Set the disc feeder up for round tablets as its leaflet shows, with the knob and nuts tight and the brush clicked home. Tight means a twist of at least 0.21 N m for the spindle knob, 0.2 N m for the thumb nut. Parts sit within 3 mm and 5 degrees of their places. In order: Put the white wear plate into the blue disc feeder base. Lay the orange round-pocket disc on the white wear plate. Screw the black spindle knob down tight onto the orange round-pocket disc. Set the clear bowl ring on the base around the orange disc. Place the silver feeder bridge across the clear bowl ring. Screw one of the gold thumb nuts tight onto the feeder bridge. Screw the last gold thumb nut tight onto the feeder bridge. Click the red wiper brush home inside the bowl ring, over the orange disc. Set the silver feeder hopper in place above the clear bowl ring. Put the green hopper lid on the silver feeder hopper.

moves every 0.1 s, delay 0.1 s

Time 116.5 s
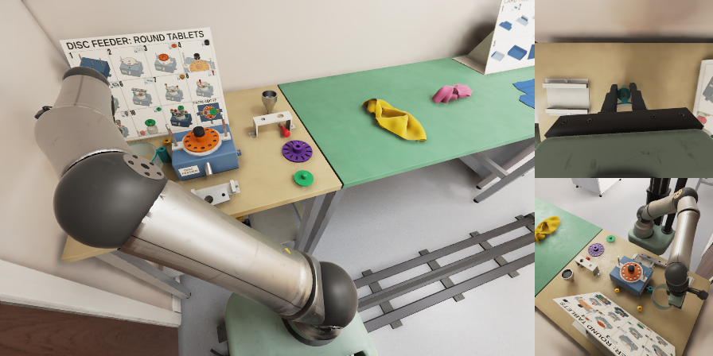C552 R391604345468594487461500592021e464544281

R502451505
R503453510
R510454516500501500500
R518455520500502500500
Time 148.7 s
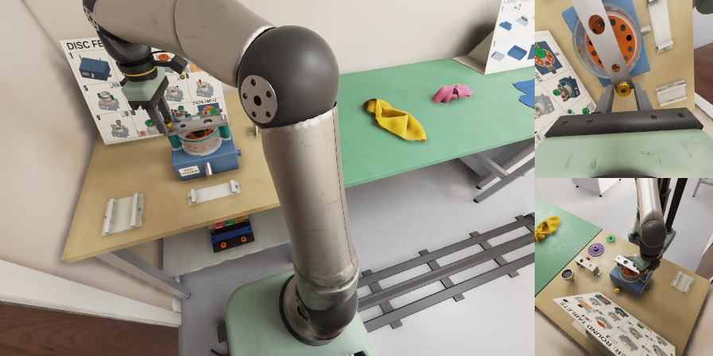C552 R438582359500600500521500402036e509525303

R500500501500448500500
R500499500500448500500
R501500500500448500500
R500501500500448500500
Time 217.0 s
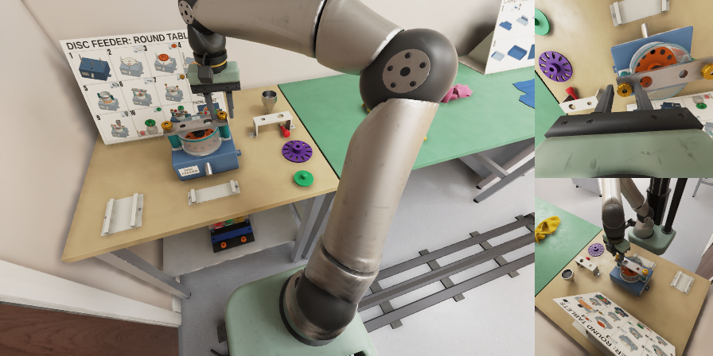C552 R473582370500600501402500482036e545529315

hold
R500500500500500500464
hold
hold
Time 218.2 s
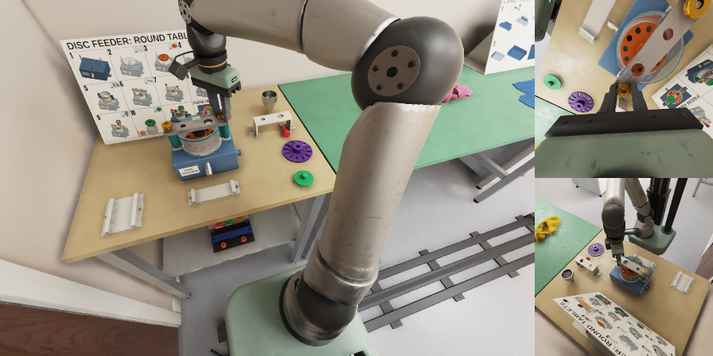C552 R472583370500600500426500567024e537524306

R501500500500553500500e490495490
R501500500500552500500
R501500500500552500500
R501500500500553500500
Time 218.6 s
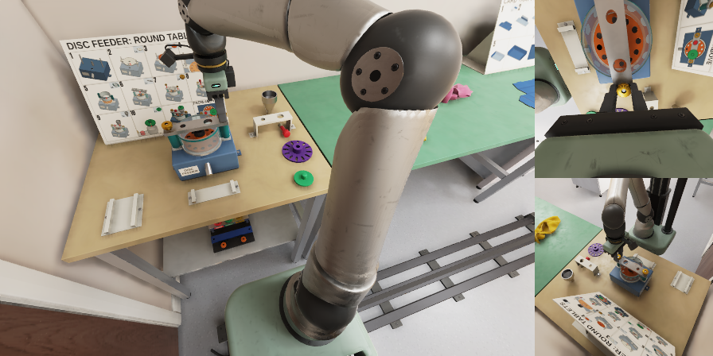C552 R472583370500600500496500600024e533522302

R501500500500553500500
R501500500500552500500
R501500500500552500500
R501500500500552500500
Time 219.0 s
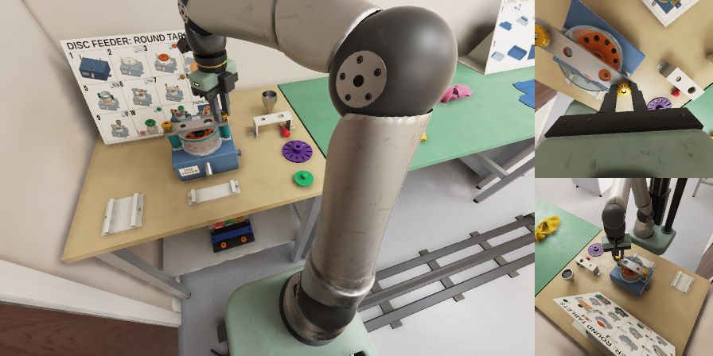C552 R472583370500600500569500572024e529521299

R501500500500553500500
R501500500500553500500
R501500500500552500500
R501501500500552500500e499500500
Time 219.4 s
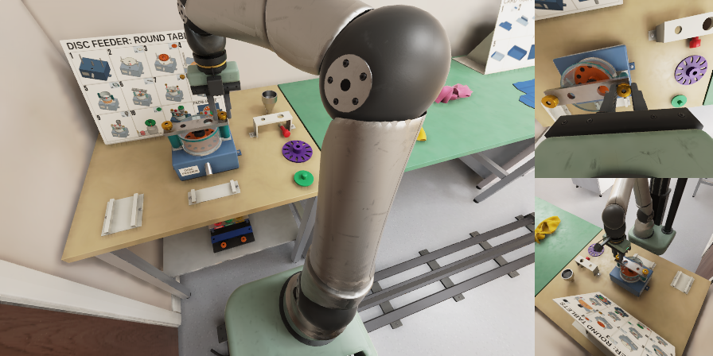C552 R472583370500600500600500501024e527520297

R501501500500553500500
R501501500500553500500
R501501500500552500500
R501501500500552500500
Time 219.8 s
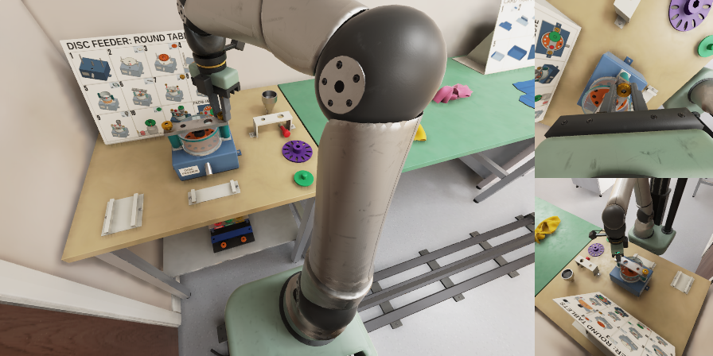C552 R472583370500600500571500429024e526520297

R501501500500553500500
R501501500500553500500
R501501500500552500500
R501501500500549500500
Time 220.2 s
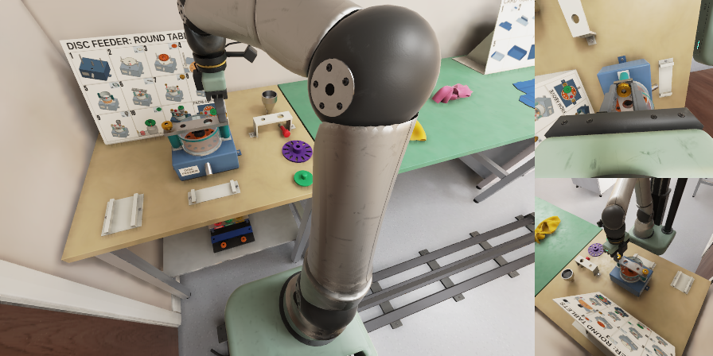C552 R472583370500600500500500400025e524520295

R501501500500531500500
R500500500501511500500
hold
R499500500500501500500
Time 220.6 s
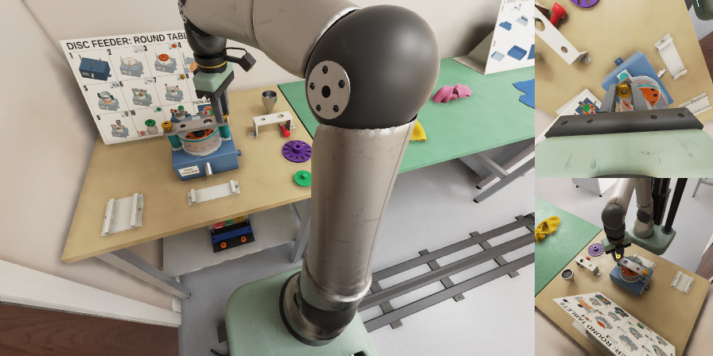C552 R473583369500600500472500404025e523520295

hold
hold
R499500500500508500500
R499500500500515500500
R500500500500516500500
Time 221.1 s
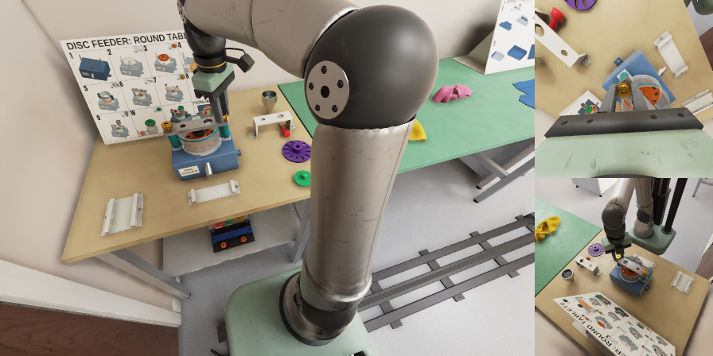C552 R472583369500600500462500408025e523520295

R500500500500514500500
R500500500500508500500
hold
hold
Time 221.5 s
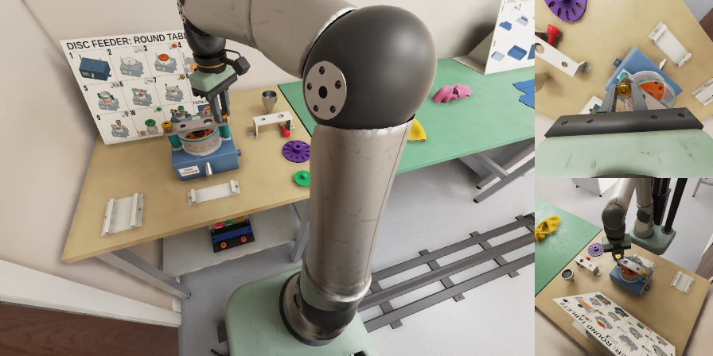C552 R472583369500600500450500413024e523520295

hold
hold
R500500500500501500515
hold
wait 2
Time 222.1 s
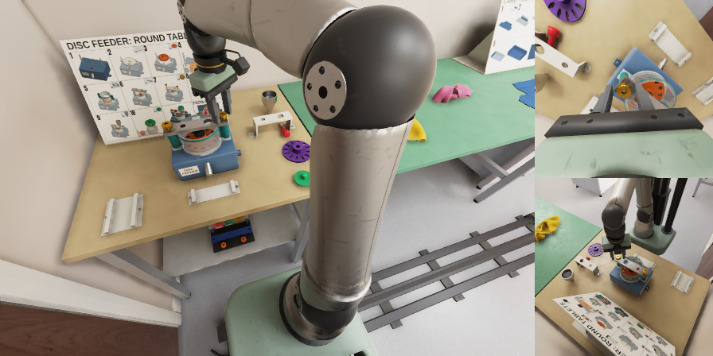C552 R472583369500600500449500414039e523520295

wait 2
R500493500
R501485500
R502478500501498500500
R504475501501496501500
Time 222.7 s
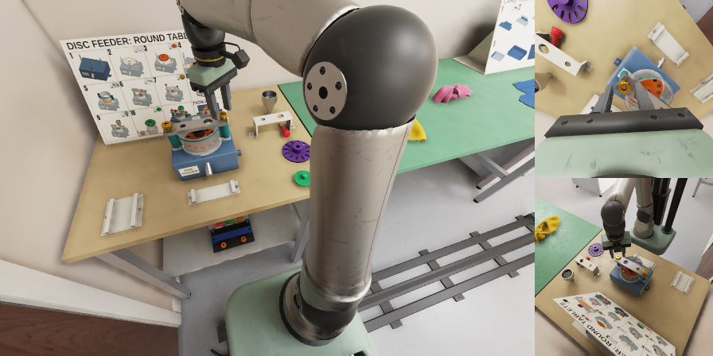C552 R473577370500600500451500413039e523519294

R511481502502492501500
R519492504504486501500
R526504505507475500500
R530512507510464500500
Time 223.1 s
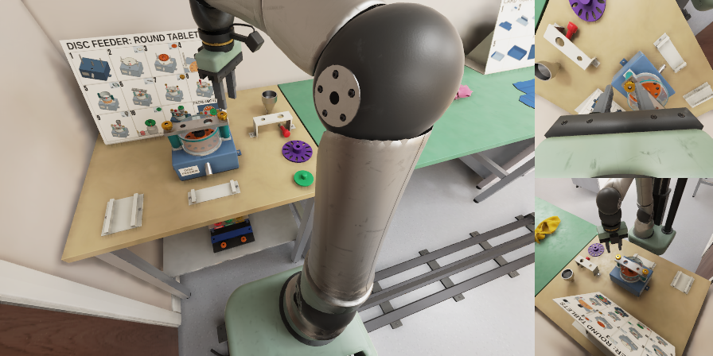C552 R480573371498600507472506404039e525518288

R529516507512459499500
R527517506513457497500
R524517506514457495500
R523517506515457494500
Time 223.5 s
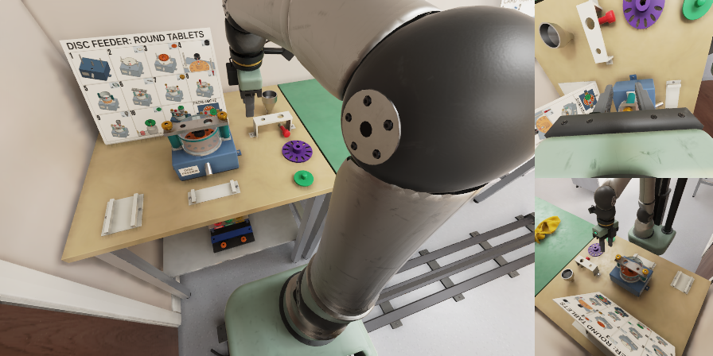C552 R492580374492597523535524410039e527516276

R523517505515457492500
R523517505516458489500
R522517506517459487500
R523518506517460486500
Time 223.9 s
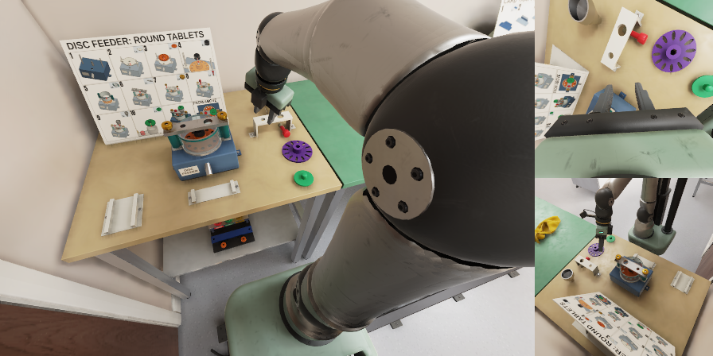C552 R502588377486591539584532457039e528516267

R524518506517462485500
R525518506518463484500
R526520506517467484500
R527521507515472485500
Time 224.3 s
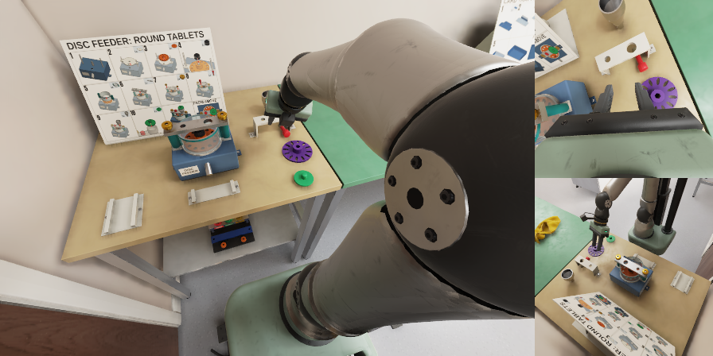C552 R513597379481582553598514515039e530516264

R524518507510481489500
R519514507505490493500
R512511506
R506508505501499499500
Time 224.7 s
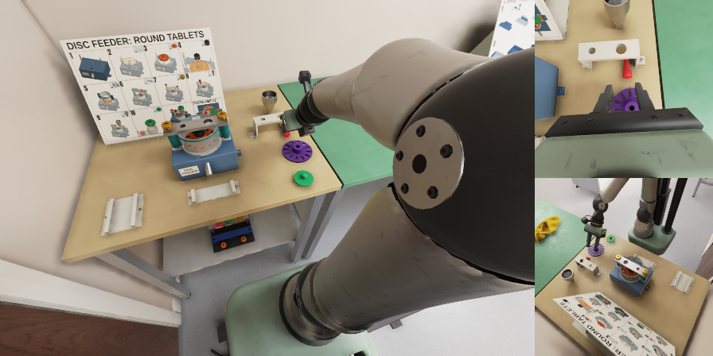C552 R522603382479579558594500534039e532516268

R502505503
R501502502
R500501501
hold
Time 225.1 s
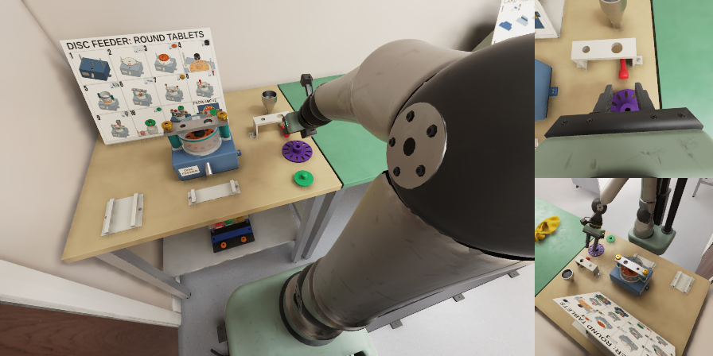C552 R523605384479579558594500534039e532516270

hold
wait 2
R498504504500502500500
R496510508500505500500
R494515512500507500500
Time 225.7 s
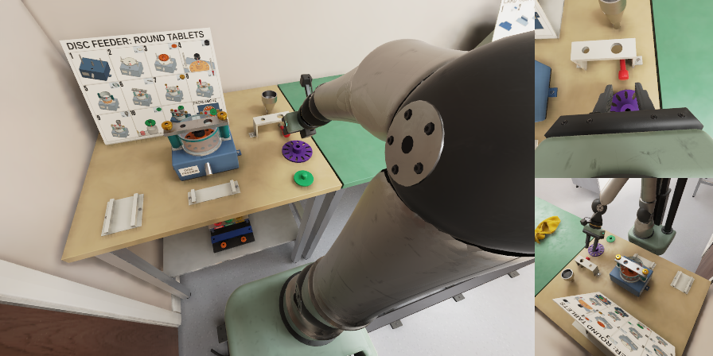C552 R522606385481579558595500532039e532516272

R494517513500509500500
R495517514500506500500
R497515512
R498512509
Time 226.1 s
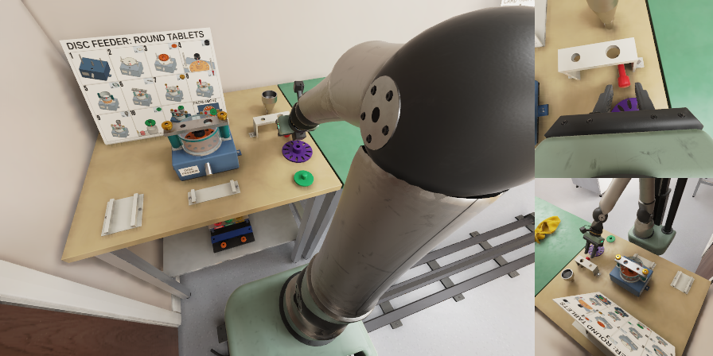C552 R520613390486579560597500522039e530516281

R499508505
R500504503
R499502502
hold
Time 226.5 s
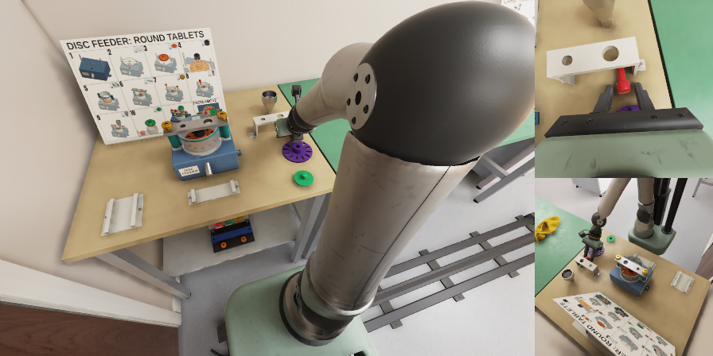C552 R519616393486579560597500522039e530517284

hold
R500500499500500500461
hold
hold
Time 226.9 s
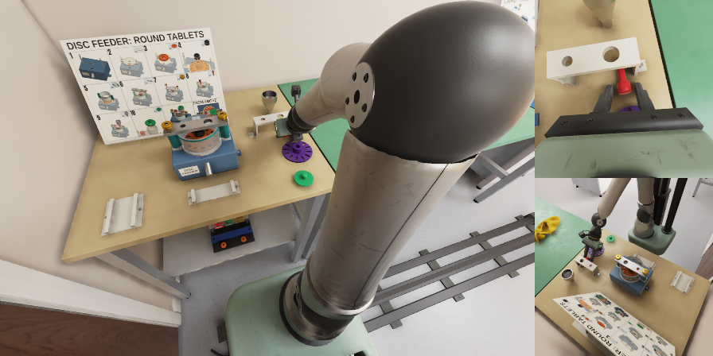C552 R519617393486579560597500522024e530517284

hold
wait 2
R502497494
R505493486
R508487476
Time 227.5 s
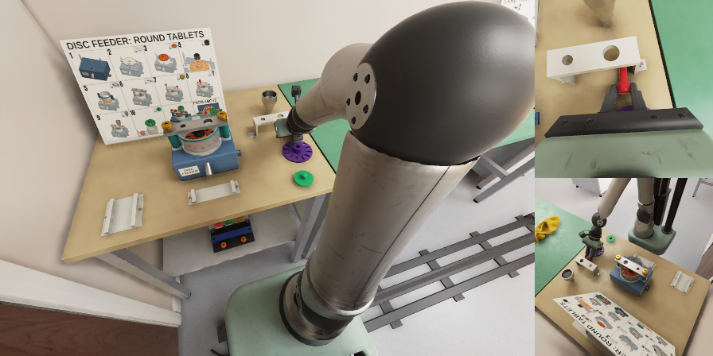C552 R520615390486579560597500523023e530516281

R509484469
R507483471499501501500
R502481479498502503500
R493472484496506508500
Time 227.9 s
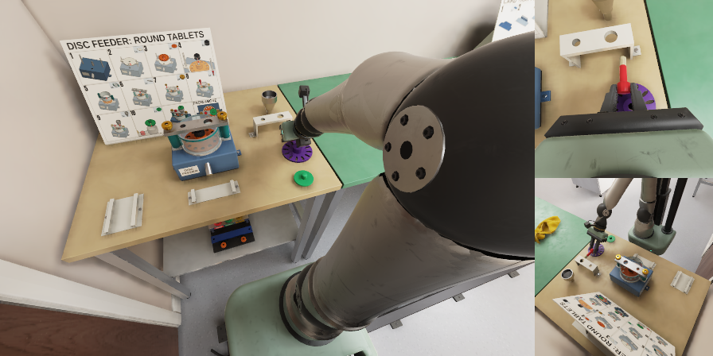C552 R523609379486579560598501521023e532516265

R484461485494511515500
R475455487490518523500
R468453489486523529500
R464456491482526532500
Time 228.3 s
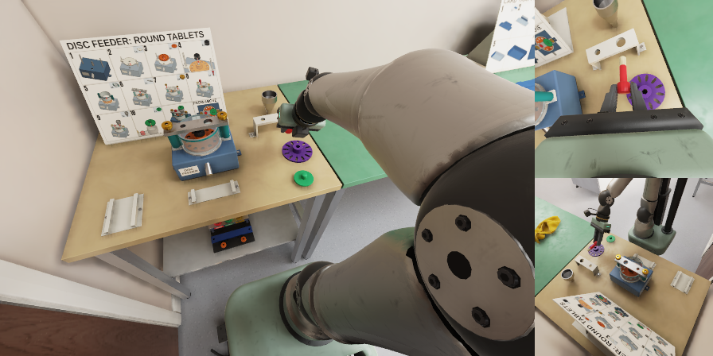C552 R514591373476580554596529498023e530517254

R463460492480527532500
R461465493478527531500
R459468494477527529500
R457471494475526528500
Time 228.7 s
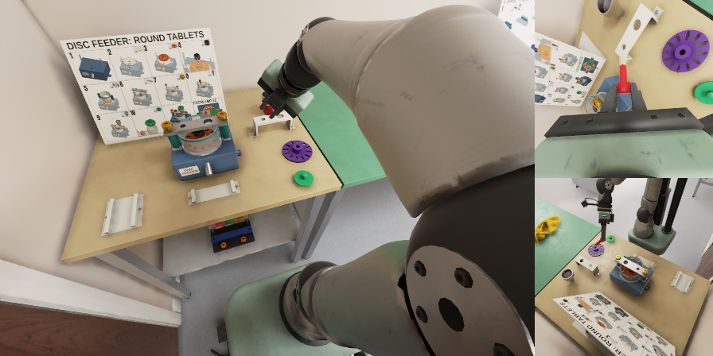C552 R498574369459581543563559449023e528517254

R456473494473526527500
R453476494471526525500
R449479494469525523500
R445484493469524521500
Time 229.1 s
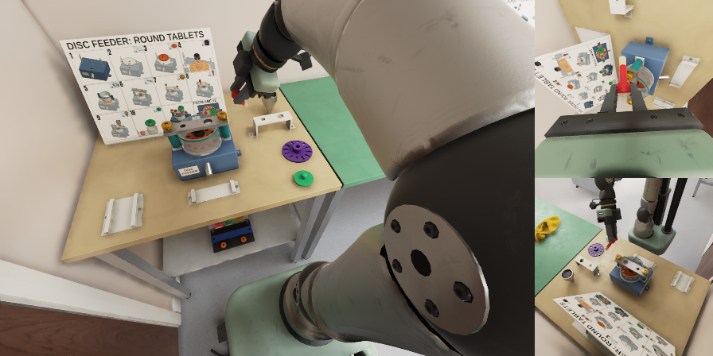C552 R478563366442577529513543411023e528516261

R443489493471522518500
R446497493477516513500
R454504495485510509500
R468509496493505505500
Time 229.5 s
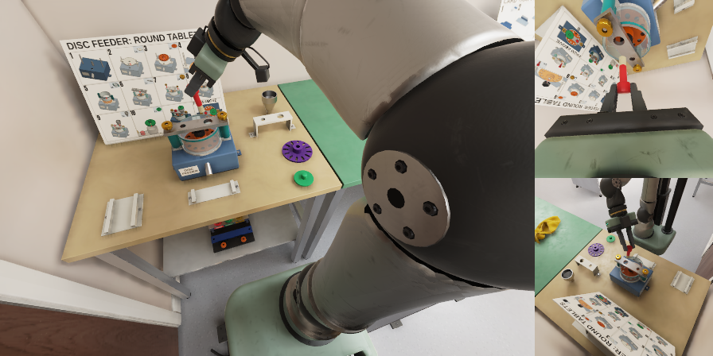C552 R454560363432571517480505402023e527516269

R481511497498502502500
R491511499
R498509500
R501505500
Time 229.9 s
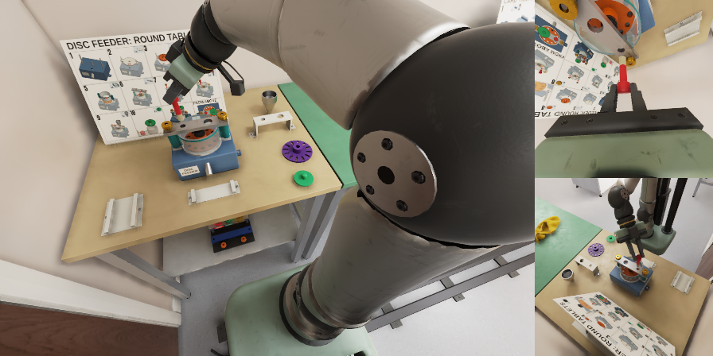C552 R446564362430570516477500403023e527516271

R501503500
hold
R500500500
hold
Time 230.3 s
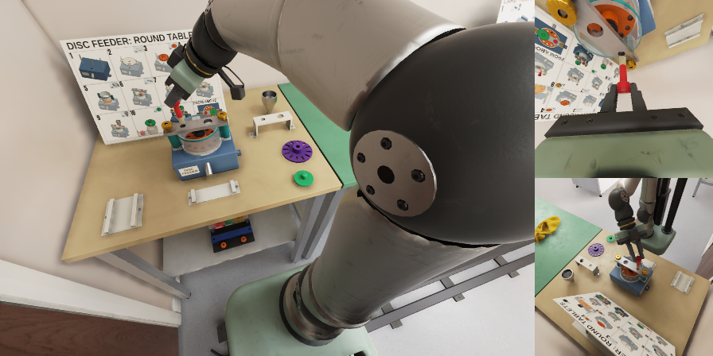C552 R446565362430570517477500403023e527516271

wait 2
R500502500
R499504501
R499504501
R499504500
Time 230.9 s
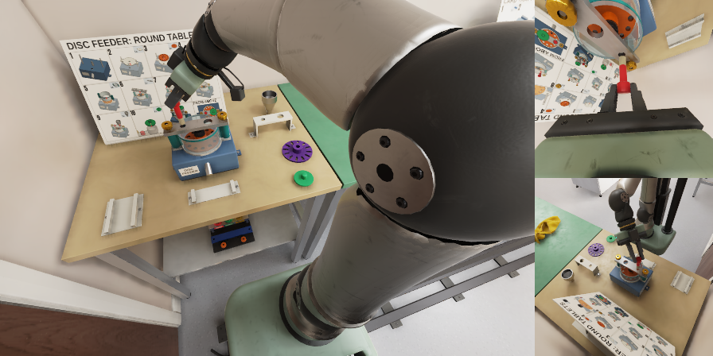C552 R446566362430570517477500403023e527516271

R500507499
R500510500
R500510500
R500509500
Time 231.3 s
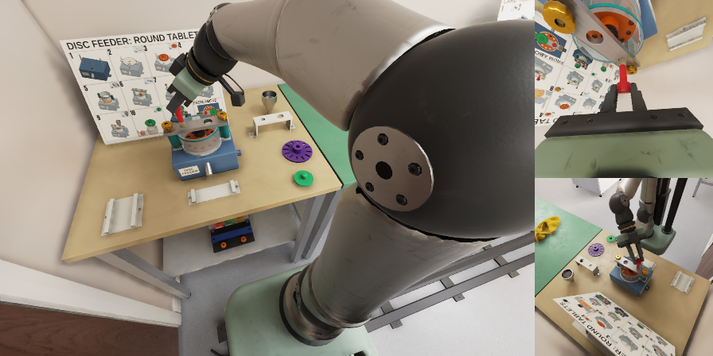C552 R446570362430569517477500403023e527516272

R500508500
R500507500
R500504500
hold
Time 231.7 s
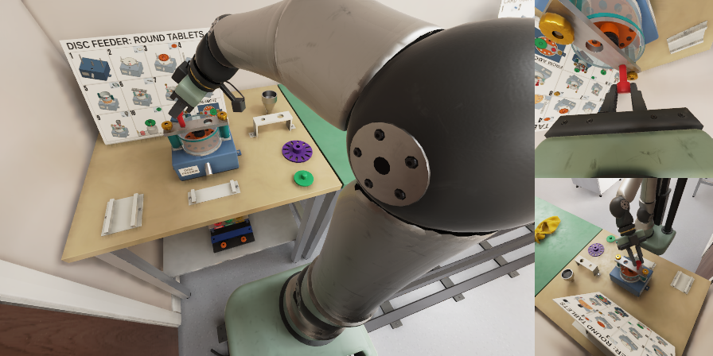C552 R446573362430570517477500403023e527516272

hold
R500504500
R500509500
R500513500
